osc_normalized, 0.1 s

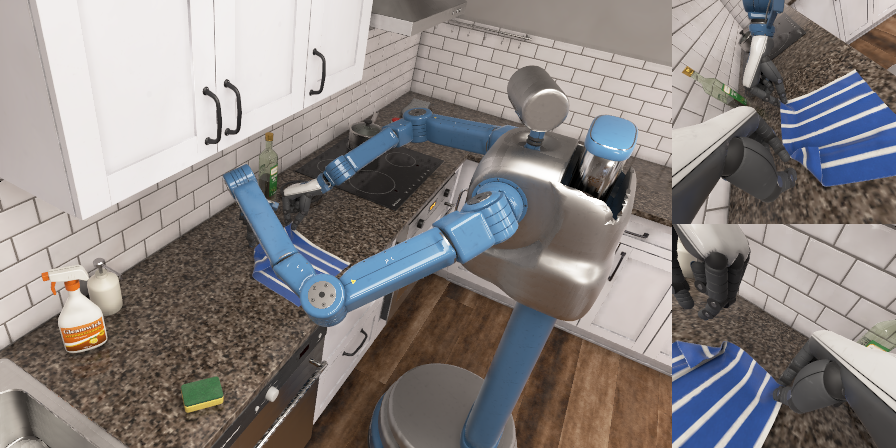R 750 135 976, 1 22 -97, 98 17 5, 0, tips 21 57 177, 24 74 179, 9 64 89, -14 61 80, -31 59 72. L 749 351 1032, 3 15 -99, -20 97 15, 4, tips 22 -48 174, 23 -84 176, 9 -62 103, -14 -57 92, -30 -56 83. Camera -61 1424 2037, 36 -74 -56, -86 -50 11

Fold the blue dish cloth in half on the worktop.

[0.001, -0.003, 0.002, 0.014, 0.008, 0.000, 1.00, 0.000, 0.000, 0.000, 0.000, 0.000, 0.000, 0.000, 0.000, 0.000, 0.000, 0.000, 0.000, 0.000, 0.000, 0.000, -0.018, -0.029, -0.020, 0.050, -0.004, -0.099, 0.80, 0.000, 0.000, 0.000, -0.002, -0.007, 0.000, 0.000, 0.000, 0.000, 0.000, 0.000, 0.000, 0.000, 0.000, 0.000]
